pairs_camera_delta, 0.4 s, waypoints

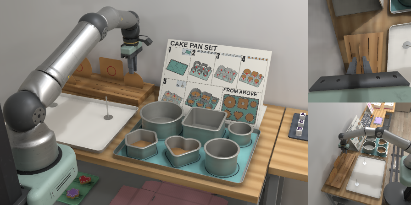R -93 -143 1850, 3 87 49, -43 45 -78, 18. Base. Camera 1736, -3 -87 -49

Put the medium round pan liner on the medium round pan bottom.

position x=+0 y=+7 z=+4 rotation rx=+0.1 ry=+0.0 rz=+0.0 | base forward=+0 left=+0 turn_left=+0.0
